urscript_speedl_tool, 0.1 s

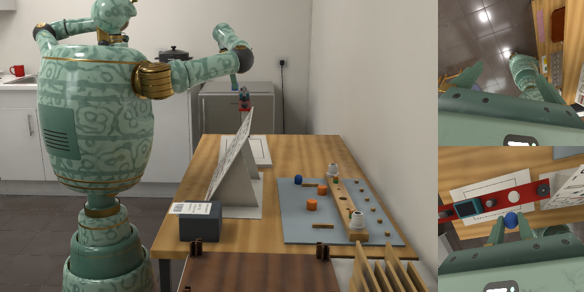R 61 291 1846, 20 98 -2, -5 -1 -100, 27. L -447 240 1991, 0 100 0, 82 0 -57, 110. Base. Camera 609, 0 28 96, 100 2 0

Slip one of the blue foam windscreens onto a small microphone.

speedl(in_tool([-0.057, -0.082, -0.016, 0.00, 0.00, 0.00]), a=5) # right
rq_move(254) # right
speedl(in_tool([0.000, 0.000, 0.000, 0.00, 0.00, 0.00]), a=5) # left
rq_move(0) # left
set_base([0.000, 0.000, 0.00])
